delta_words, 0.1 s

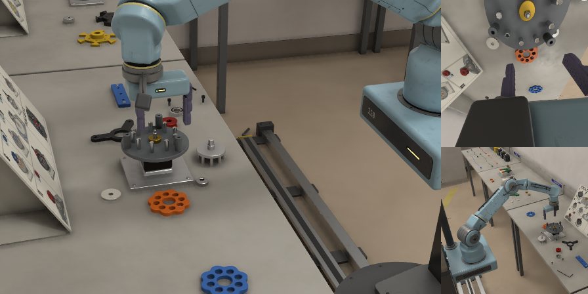R -119 606 1145, 0 100 0, 95 0 31, 72. Base. Camera 743, 1 49 87, 100 -2 0

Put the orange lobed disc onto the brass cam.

R right 3 down 5 near 13 tipaway 0 B500500500
